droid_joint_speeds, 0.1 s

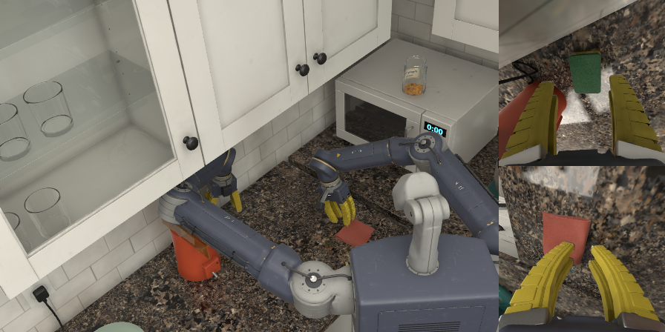R joints 95 -11 -117 65 -98 100 -102, 563 115 39, -17 -22 -96, 60 75 -28, 27. L joints 107 55 -127 81 -108 91 -156, 605 530 76, -9 13 -99, 48 -86 -16, 89. Camera -776 249 1460, 76 9 -65, 1 -99 -12

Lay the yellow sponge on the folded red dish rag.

[0.12, 0.33, 0.26, 0.62, -0.19, -0.50, 0.59, 0.76, 0.00, 0.00, 0.00, 0.00, 0.00, 0.00, 0.00, 0.20]
